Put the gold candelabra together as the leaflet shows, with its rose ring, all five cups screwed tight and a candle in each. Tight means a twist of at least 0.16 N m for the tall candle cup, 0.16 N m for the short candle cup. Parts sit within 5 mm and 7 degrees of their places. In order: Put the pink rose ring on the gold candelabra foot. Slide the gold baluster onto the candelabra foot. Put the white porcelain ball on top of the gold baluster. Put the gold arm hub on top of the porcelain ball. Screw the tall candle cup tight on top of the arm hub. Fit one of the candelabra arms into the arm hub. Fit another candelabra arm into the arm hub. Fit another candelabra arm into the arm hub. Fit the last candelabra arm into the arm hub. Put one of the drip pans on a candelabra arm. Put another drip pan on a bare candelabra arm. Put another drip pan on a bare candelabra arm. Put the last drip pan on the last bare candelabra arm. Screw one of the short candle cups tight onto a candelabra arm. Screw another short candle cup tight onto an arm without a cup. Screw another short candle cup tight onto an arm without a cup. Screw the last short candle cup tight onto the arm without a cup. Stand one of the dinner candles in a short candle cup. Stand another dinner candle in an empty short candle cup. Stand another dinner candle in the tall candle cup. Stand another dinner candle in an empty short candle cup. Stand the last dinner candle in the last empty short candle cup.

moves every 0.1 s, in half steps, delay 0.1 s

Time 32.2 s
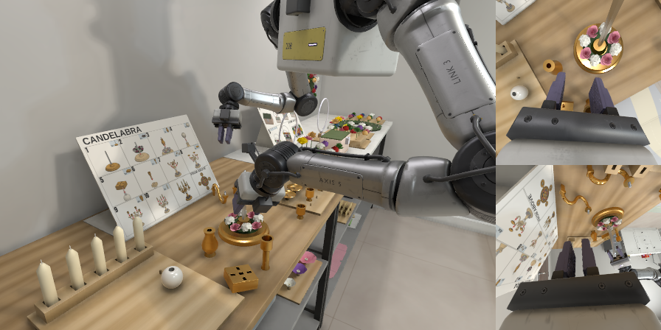C520 R480567498489582444598500481014e557538562 L497583405465576555592517535042e574528329

L454524471533488497500
L456524471533488497500
L458522472531490498500
L465520475527490498500
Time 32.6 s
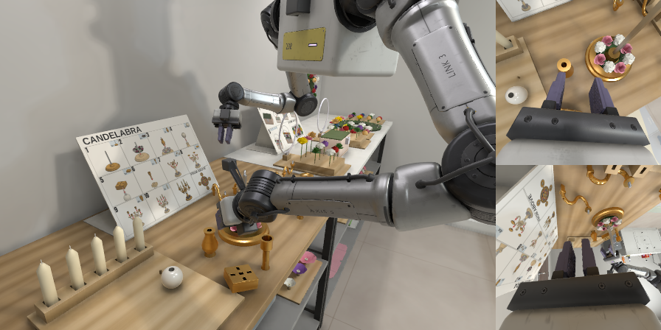C520 R480567498489582444598500481014e557538562 L487588399462563568589506544042e569527328

L476512482518492499500
L485508490512496498500
hold
hold
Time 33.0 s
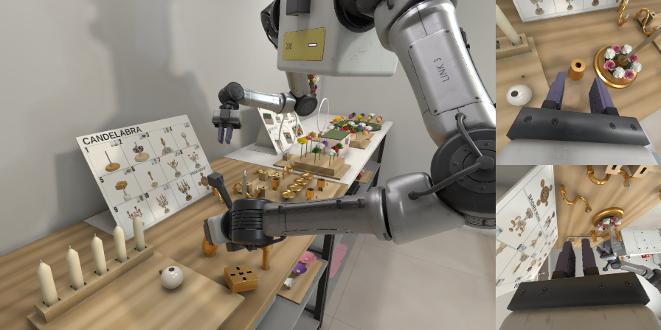C520 R480567498489582444598500481014e557538562 L483590396460554574587499549042e568530330

hold
R500500500
L500500500500500500518
L500504502
L499508504
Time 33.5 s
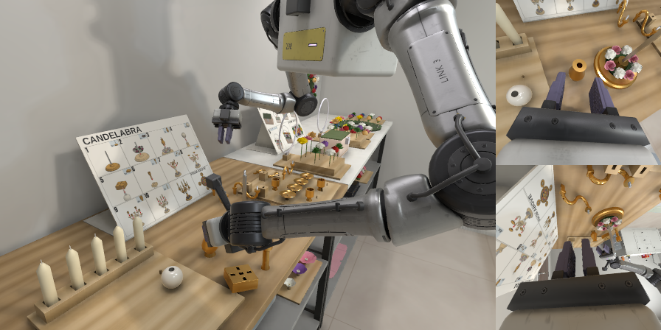C520 R480567498489582444598500481014e557538562 L483590396460554574587499549042e568530331

L497514510
L494520513
L491526517
L489528519
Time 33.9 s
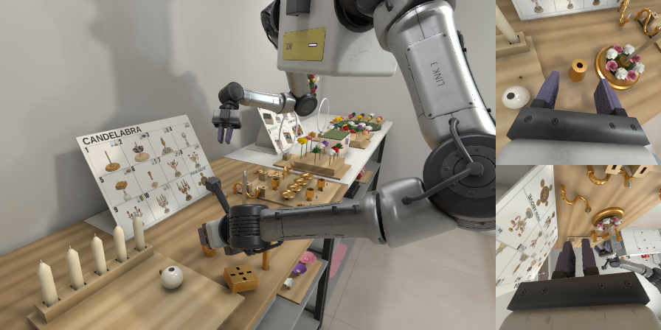C520 R480567498489582444598500481014e557538562 L482593398460554574587499549060e567533333

L489530519
L489530519
L489528521
L489528523
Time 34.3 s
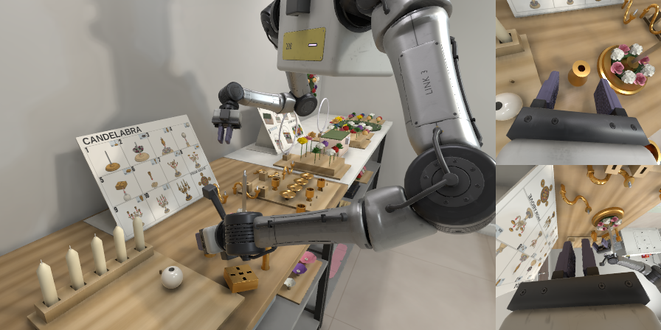C520 R480567498489582444598500481014e557538562 L480600402460554574587499549060e564538338

L487526522
L487524522
L489522521
L491520519
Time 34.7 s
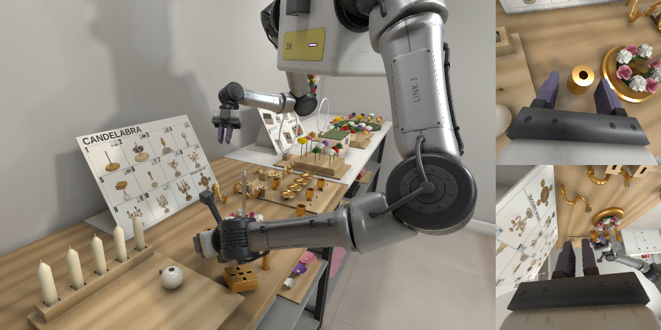C520 R480567498489582444598500481014e557538562 L477605406460554574587499549060e561542343

L494514513
L495508509
hold
hold
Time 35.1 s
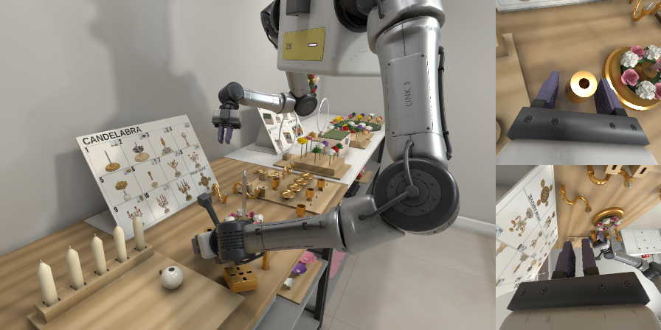C520 R480567498489582444598500481014e557538562 L476607409460554574587499549060e560543345

hold
L500500500500500500492
L500500500
hold
L500500500500500500492
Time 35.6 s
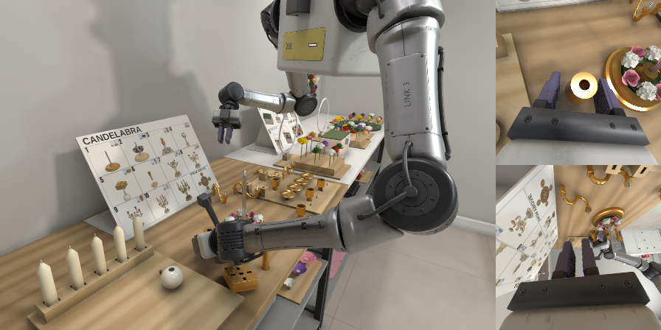C520 R480567498489582444598500481014e557538562 L476607409460554574587499549052e560543345

L500500500500500500492
L500500500500500500492
L500500500500500500492
hold
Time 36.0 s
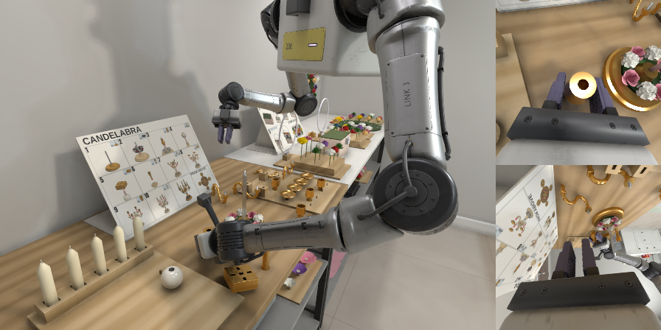C520 R480567498489582444598500481014e557538562 L476607409460554574587499549041e560543345

hold
L500500500500500500492
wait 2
L500492500
L502484500
L500466500
L500454500
